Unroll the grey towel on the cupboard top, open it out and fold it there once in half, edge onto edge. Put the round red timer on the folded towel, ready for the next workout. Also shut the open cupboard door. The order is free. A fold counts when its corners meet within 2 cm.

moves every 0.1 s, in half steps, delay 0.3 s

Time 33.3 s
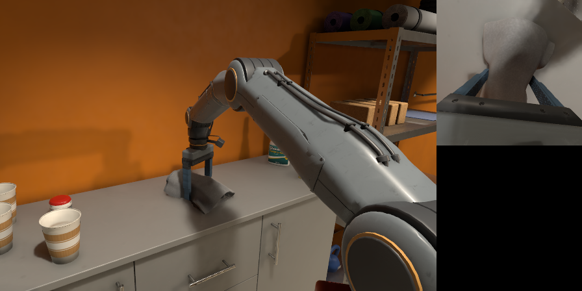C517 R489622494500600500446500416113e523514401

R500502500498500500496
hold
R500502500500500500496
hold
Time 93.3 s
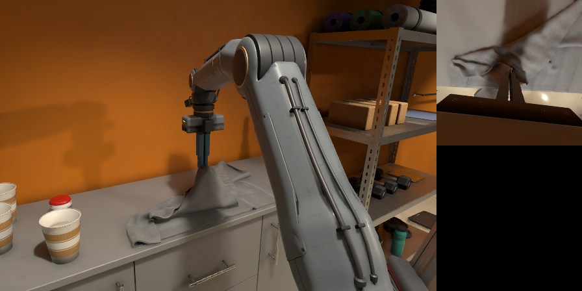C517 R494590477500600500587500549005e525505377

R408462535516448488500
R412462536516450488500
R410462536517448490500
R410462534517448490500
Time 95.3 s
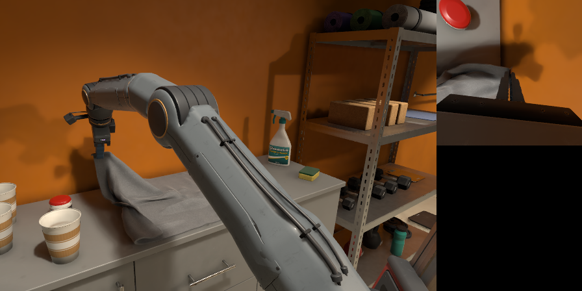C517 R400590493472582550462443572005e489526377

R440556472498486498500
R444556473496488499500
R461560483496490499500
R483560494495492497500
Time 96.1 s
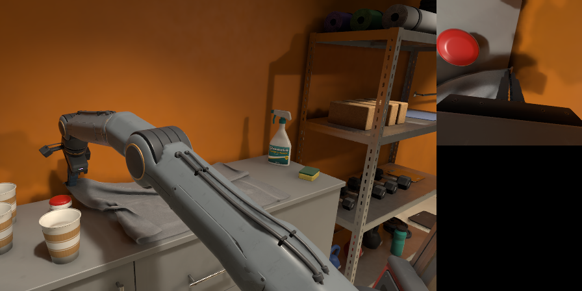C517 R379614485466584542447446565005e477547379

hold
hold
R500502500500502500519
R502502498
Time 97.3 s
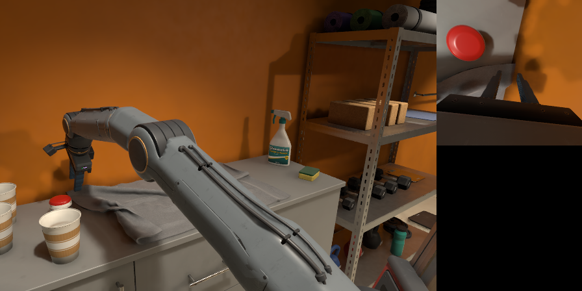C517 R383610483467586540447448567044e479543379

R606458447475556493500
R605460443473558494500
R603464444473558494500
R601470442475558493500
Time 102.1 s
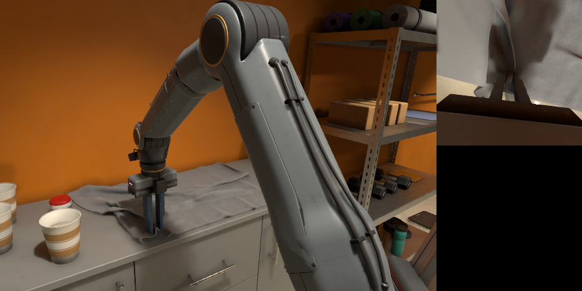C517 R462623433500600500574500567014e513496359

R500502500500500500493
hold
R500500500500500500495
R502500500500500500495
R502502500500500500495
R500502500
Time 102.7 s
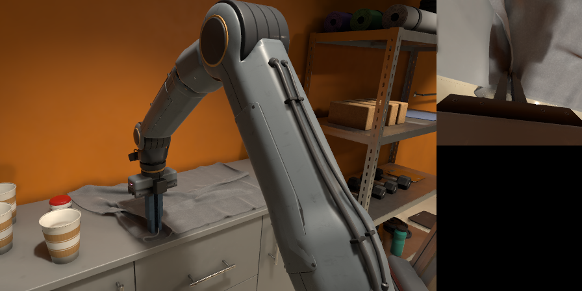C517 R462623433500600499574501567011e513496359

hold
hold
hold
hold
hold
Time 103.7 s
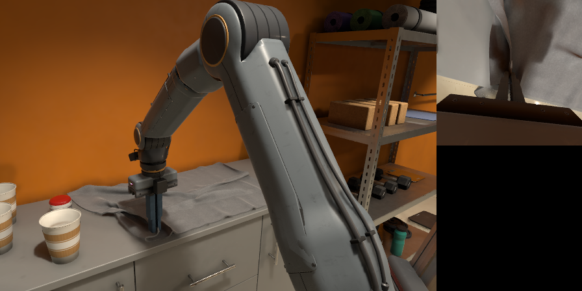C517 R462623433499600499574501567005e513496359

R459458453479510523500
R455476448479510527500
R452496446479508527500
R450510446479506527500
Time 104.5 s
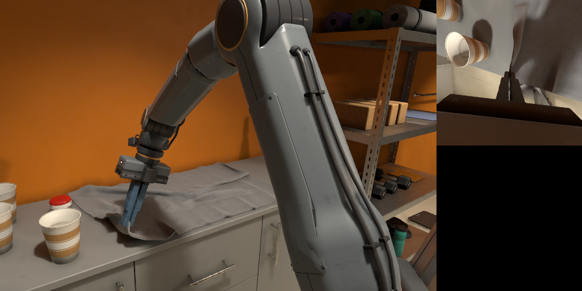C517 R446609414469592477575539554005e518491353

R472540474493502509500
R480534485
R489520491498500502500
R495508497
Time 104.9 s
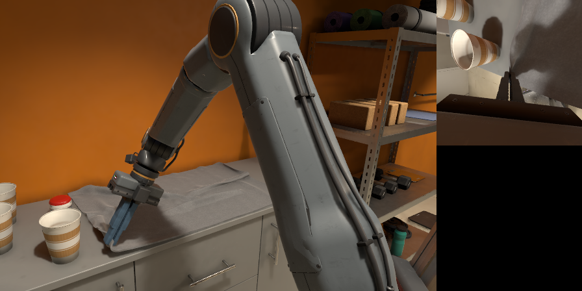C517 R438617406457585471571552548004e516493356

hold
hold
hold
R500498500500500500520
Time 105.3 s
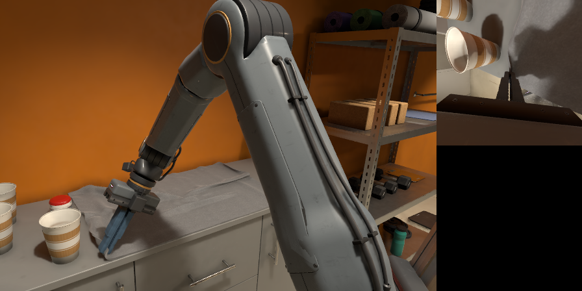C517 R436621405456585470570553548004e514495358

hold
R500496500
R502490500500500500525
R511460507
R519428518502500500515
R509416539508502497500
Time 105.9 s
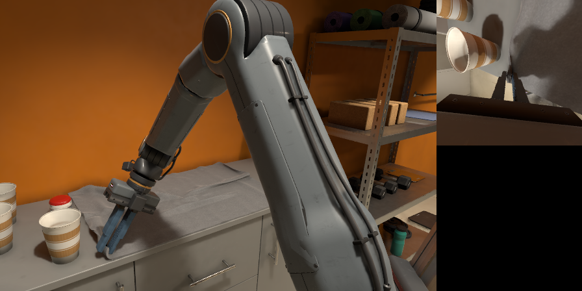C517 R436620405456585470570553548027e514495357

R490420562513504494500
R467432587523506491500
R451444603529508488500
R440454611533508487500
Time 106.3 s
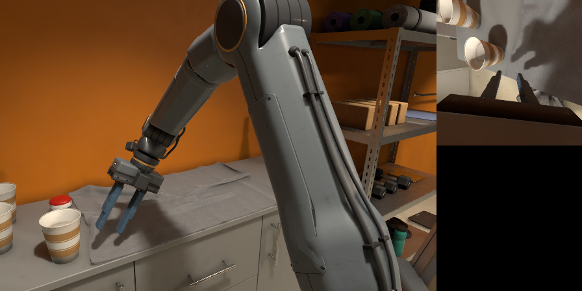C517 R438606411457587474571550549044e518491353

R438458611535508489500
R432468608535508491500
R426484607533508493500
R419504604531506494500
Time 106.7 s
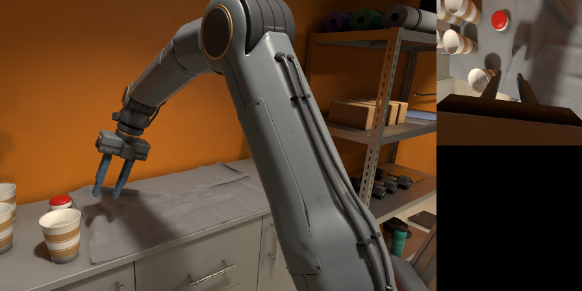C517 R428594433464593495577533554044e513493355

R418516598532504496500
R416528592530502498500
R415532588528502500500
R415536586528504500500
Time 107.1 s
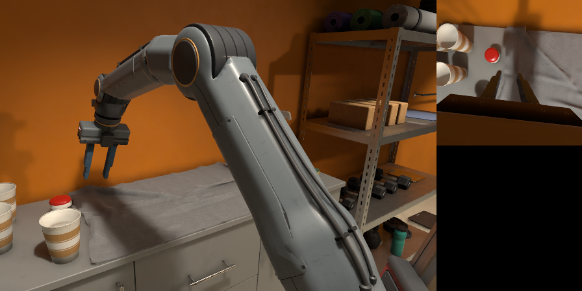C517 R412592456470594518581515556044e502503362

R420532579526504500500
R448524551518502500500
R482510519508500501500
R496498503
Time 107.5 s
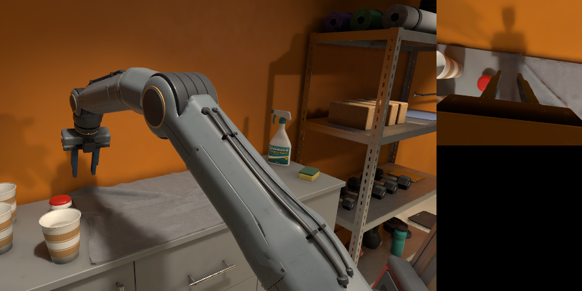C517 R394598474472589536583503556044e488521371

hold
hold
R478528513504492501500
R455558526506486503500
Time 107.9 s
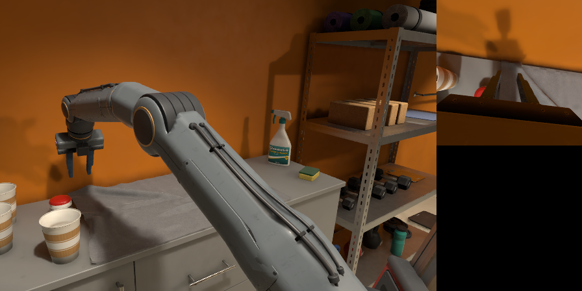C517 R390600478472587541583500556044e483529374

R449576529505486503500
R457564526505488505500
R473560522502492502500
R484556516
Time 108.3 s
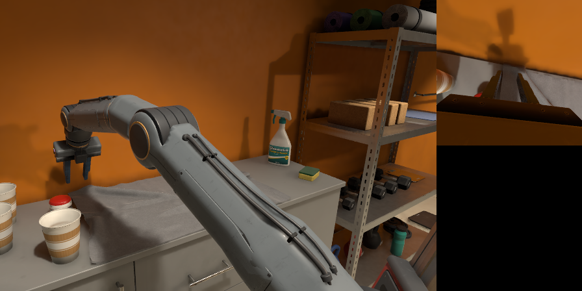C517 R384608482468586541579500561044e481536376

R491540509
R497528505
R498514502
hold
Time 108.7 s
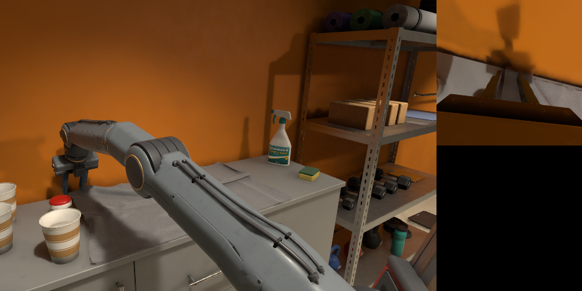C517 R378621486466585540576500565044e476553381

hold
hold
R500502500
R500504500500500500478
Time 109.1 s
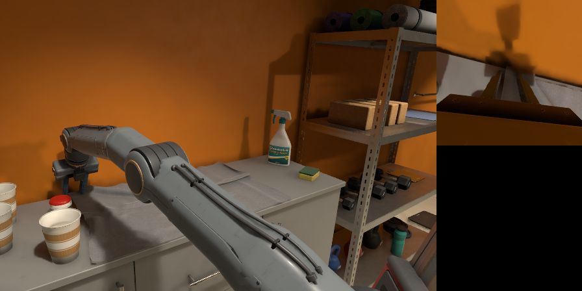C517 R378623486466585541576500565044e476555382

hold
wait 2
R500502500498500500497
hold
hold
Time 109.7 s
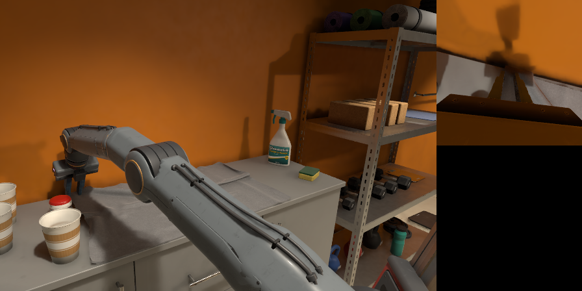C517 R378623486466585541576500565023e476555382

hold
R500502500500500500490
R500502498500500500490
R500504498500500500495
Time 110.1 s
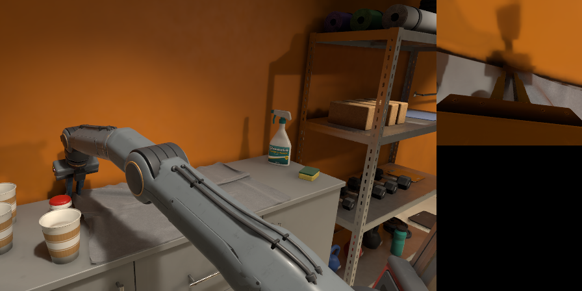C517 R378623486466585540576500565020e476556382

R500504500500500500495
hold
hold
hold
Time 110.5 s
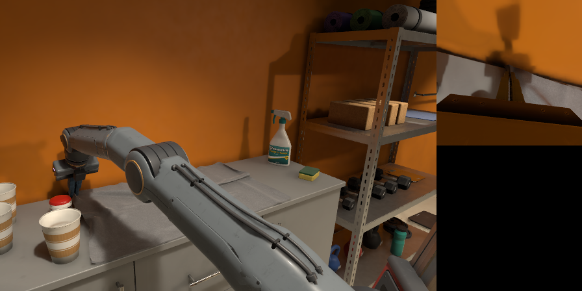C517 R378623486466585541576500565005e476555382

R500504500500500500490
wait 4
R507464491494514503500
R514424482491528507500
R519398473489534510500
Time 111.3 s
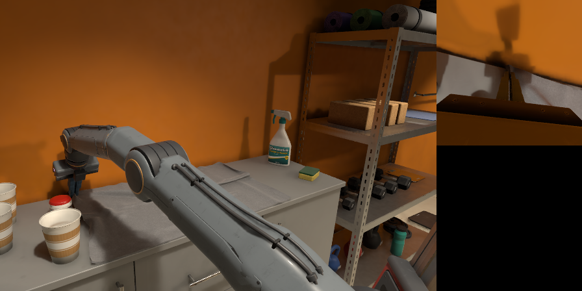C517 R378623486466584541576500565004e476555382

R524408470487538510500
R531410461482546513500
R538416454478554513500
R542430450476558513500
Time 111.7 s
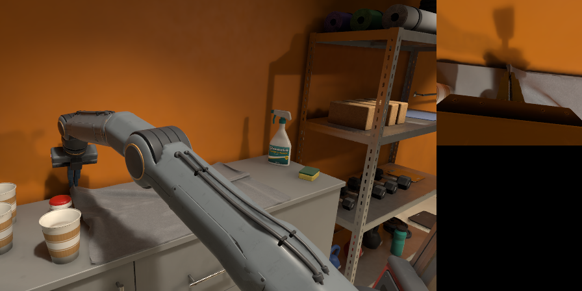C517 R381610483469585542586506551004e477545378

R545438445474562514500
R547444443472562514500
R545448441472562514500
R546456439471562512500
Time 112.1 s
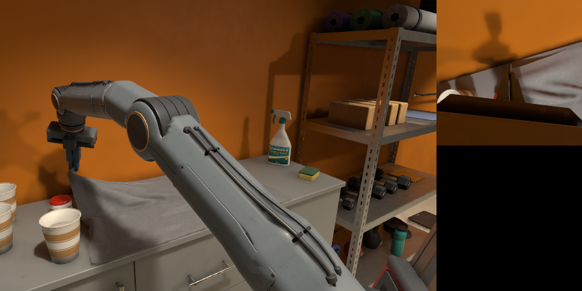C517 R388593474476588540597521514004e481529372

R546466439471562508500
R548480437470562502500
R548492435467562498500
R548508435467560494500
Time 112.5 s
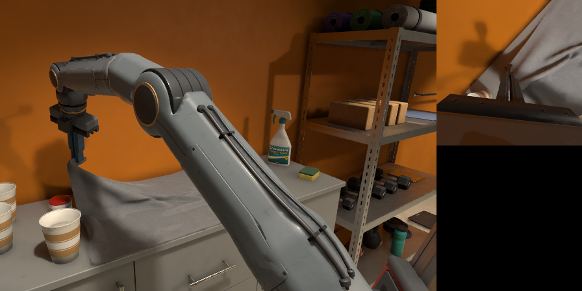C517 R398581462483593532589528465004e487518366

R548518435466560490500
R547530433466560486500
R547538431465558483500
R547544429463558481500
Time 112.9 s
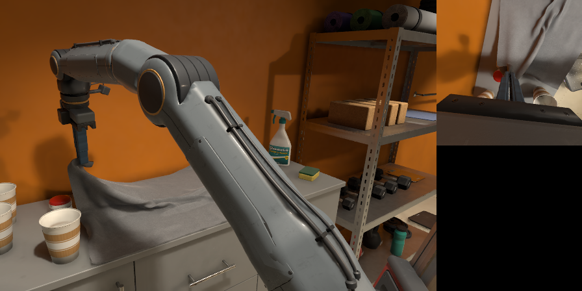C517 R408579449494598516564516425004e489514364

R545548429463558483500
R545552429466556484500
R545556431468552488500
R540558438473544492500
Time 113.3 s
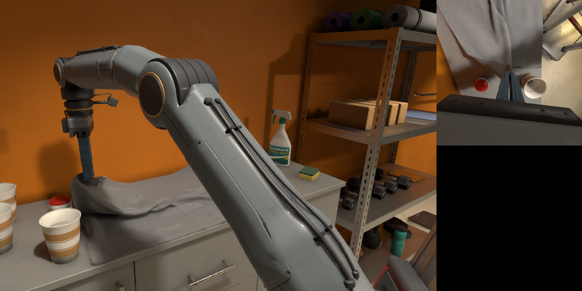C517 R418586434507599492526490404004e489516366

R535558445477538495500
R529562448482532498500
R530562452486528500500
R527560458488522502500
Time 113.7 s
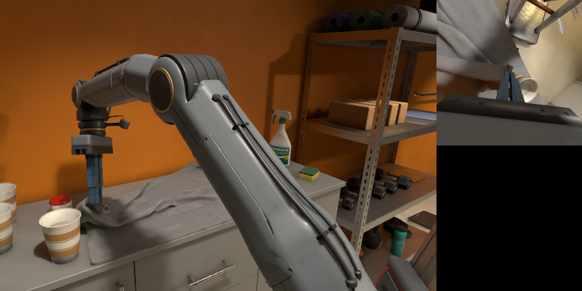C517 R428598420508594467487468406004e493513367

R520554467492516501500
R515550474496510501500
R511544480
R507526489
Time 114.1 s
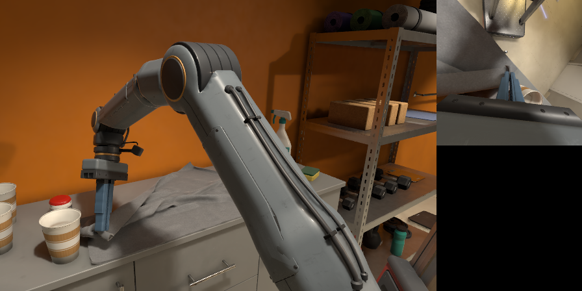C517 R434611409501589455467458415004e498509366

hold
hold
R500502500
hold
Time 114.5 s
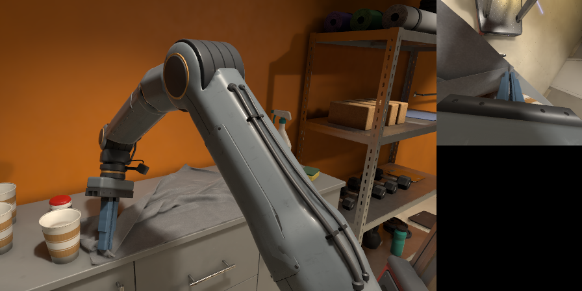C517 R437620405498589454464456418004e498508366

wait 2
R500502500500500500518
R500504500
R500506500
R500500500500500500517
R505466507
R510428517500498500490
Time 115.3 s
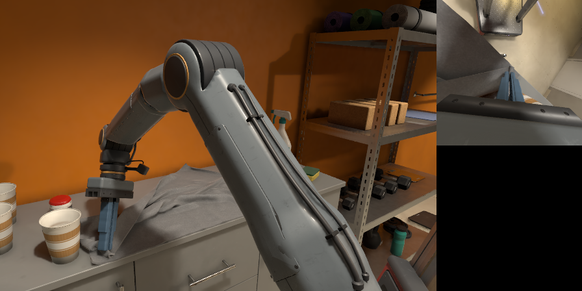C517 R437620405498589454464456418009e498508366

R514408528502490502490
R517408536506478503474
R525412551513456504500
R531416566519436506500
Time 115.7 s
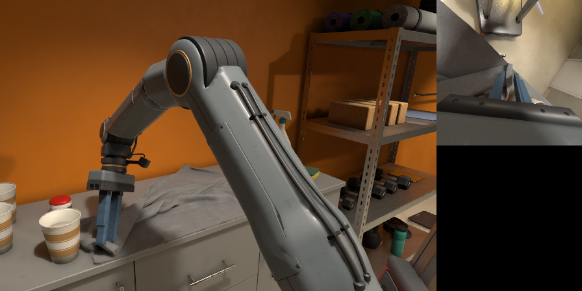C517 R438613407499589454465456417026e500507365

R532424574521428507500
R532426574521426507500
R533430576521424507500
R533436578521424507500
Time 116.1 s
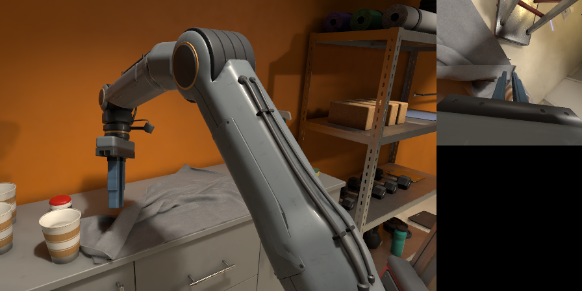C517 R443594418508593463493464407016e502504364

R538440584519424507500
R542446585517424508500
R546454589513424508500
R549458590511422509500
